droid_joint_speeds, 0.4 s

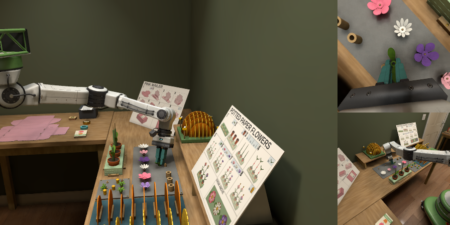R joints 33 81 99 56 73 81 102, 643 -533 805, -34 5 -94, 13 99 0, 15. Torso joints 375. Base. Camera -579 -1016 1445, 90 32 -29, 33 -94 -1

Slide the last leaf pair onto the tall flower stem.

[-0.21, 0.17, -0.01, 0.42, -0.03, -0.01, -0.32, 0.86, 0.000, 0.000, 0.000, 0.000]
